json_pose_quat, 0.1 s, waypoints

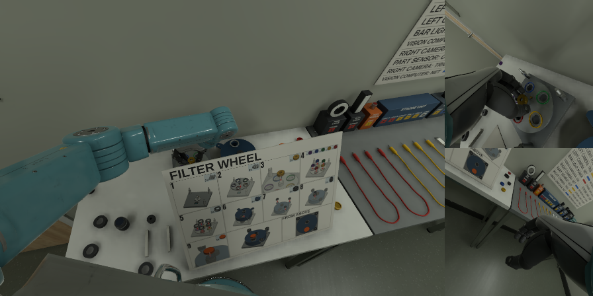R 142 -466 86, 0 0 -100, 100 0 0, 44, tips 15 17 124, 24 76 126, 7 77 125. L 487 187 52, 0 1 -100, 11 -99 -1, 27, tips 16 -26 124, 24 -68 125, 6 -68 126. Base. Head 10 52. Camera 122 13 616, 60 11 -79, 18 -98 0
{"right": {"position": [0.142, -0.466, 0.086], "rotation": [0.001, 0.707, 0.707, 0.001], "gripper": 0.044, "thumb": [0.015, 0.017, 0.124], "index": [0.024, 0.076, 0.126], "middle": [0.007, 0.077, 0.125]}, "left": {"position": [0.487, 0.187, 0.052], "rotation": [0.004, -0.998, -0.057, 0.000], "gripper": 0.027, "thumb": [0.016, -0.026, 0.124], "index": [0.024, -0.068, 0.125], "middle": [0.006, -0.068, 0.126]}, "base": [0.000, 0.000, 0.000], "head": [0.181, 0.909]}

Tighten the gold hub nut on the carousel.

{"right": {"position": [0.143, -0.466, 0.086], "rotation": [0.000, 0.707, 0.707, 0.000], "thumb": [0.015, 0.018, 0.124], "middle": [0.006, 0.076, 0.125]}, "left": {"position": [0.487, 0.186, 0.052], "rotation": [0.005, -0.999, -0.054, 0.000], "thumb": [0.016, -0.027, 0.124], "middle": [0.007, -0.067, 0.126]}, "base": [0.000, -0.001, 0.000], "head": [0.175, 0.910]}
